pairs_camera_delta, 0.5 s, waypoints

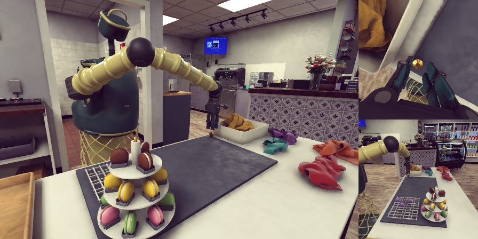R 205 39 1068, -2 97 24, -62 18 -77, 33. Camera 1180, 2 -97 -24

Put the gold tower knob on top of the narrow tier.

position x=+1 y=+11 z=+4 grip=+9
